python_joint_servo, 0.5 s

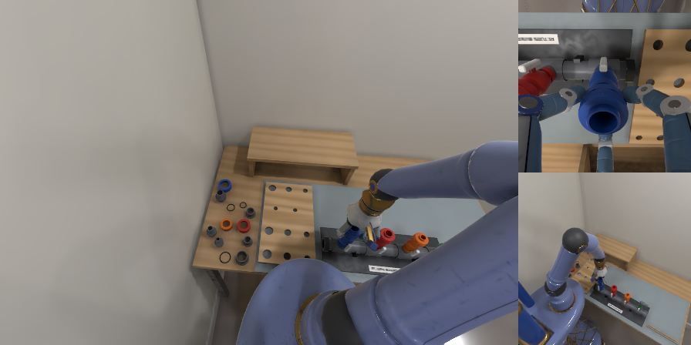R joints 69 22 53 140 -37 30 -45, 335 -103 176, 1 -1 -100, 50 87 0, 46, tips 0 -33 146, 26 16 145, -25 16 145. Torso joints 585. Base. Camera 15 158 843, 61 6 -79, 10 -100 0
arm.servo_j([1.201, 0.385, 0.926, 2.448, -0.637, 0.532, -0.793])
arm.gripper.move(0.046)
arm.move_thumb(0.000, -0.033, 0.146)
arm.move_index(0.026, 0.016, 0.145)
arm.move_middle(-0.025, 0.016, 0.145)
torso.move(0.585)
base.move(0.000, 0.000, 0.000)

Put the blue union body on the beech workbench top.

arm.servo_j([1.280, 0.340, 1.009, 2.438, -0.547, 0.576, -0.875])
arm.gripper.move(0.031)
arm.move_thumb(0.000, -0.005, 0.133)
arm.move_index(-0.003, -0.004, 0.127)
arm.move_middle(0.004, -0.004, 0.127)
